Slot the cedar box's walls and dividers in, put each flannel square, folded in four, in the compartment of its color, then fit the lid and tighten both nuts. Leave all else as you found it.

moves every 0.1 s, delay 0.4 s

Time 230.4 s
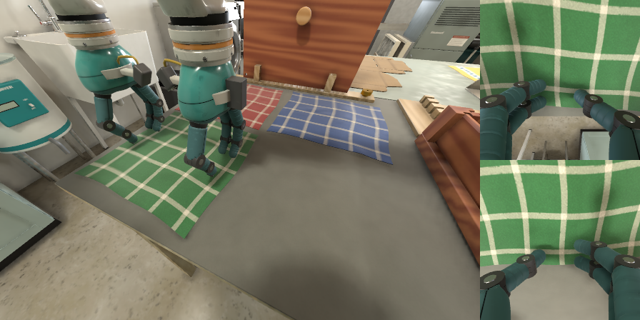C545 R490548298500600501546499589035t500474645i512525646m488525646e554465269 L447548321500600501453500412034t500526646i512475647m488475646e387449302 E525545

R500501500 L499502500
R500502500 L500504500
R500504500 L500505500
R500504500 L500506500
R500504500 L500505499
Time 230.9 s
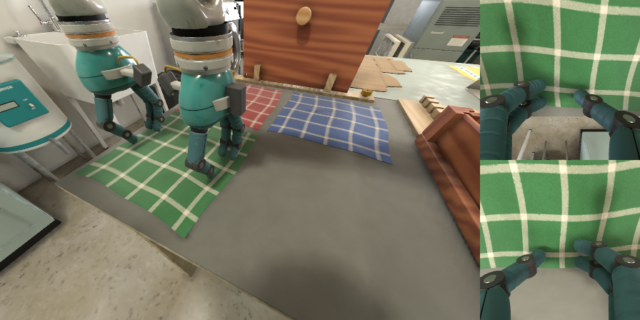C545 R490549299500600501547499588035t500474645i512525646m488525646e554465269 L447548321500600501453500412034t500526646i512475647m488475646e387449302 E525545

L500503499
R500503500
Rt500502500i500498500m500499500
R500502500t500505499i500496499m500496499
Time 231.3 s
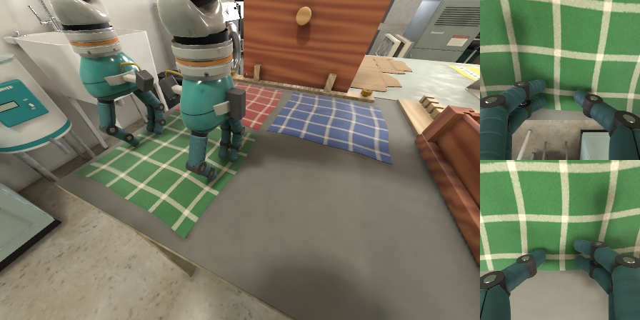C545 R490550299500600501547499588034t500474645i512525646m488525646e553466269 L447550321500600501453500412034t500526645i512475647m488475646e387450303 E525545

Rt500508498i500493498m500493498 L500502500
R501501501i500494499m500494499 Li500501500
Rt500504500i500497500 L500501500
Rt500500501m500499501
hold
R500501500
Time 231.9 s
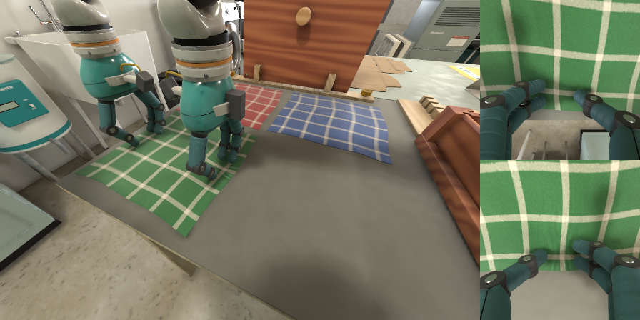C545 R490550298500600501547499588026t500479644i512521645m488521645e553466270 L447550321500600501453500412034t500526645i512475646m488475646e387450303 E525545

Rt500499501i500500501
Rt500498501m500501501
Rt500504499i500496499m500497499 Lt500495500i500505500m500504500
Rt500512496i500490497m500490497
Rt500520491i500484494m500484494 L500502500t500495500i500505500m500505500
Rt500519492i500485495m500484495 L500502500t500495500i500505500m500505500
R500501500i500488496m500489496 Lt500497500i500505500
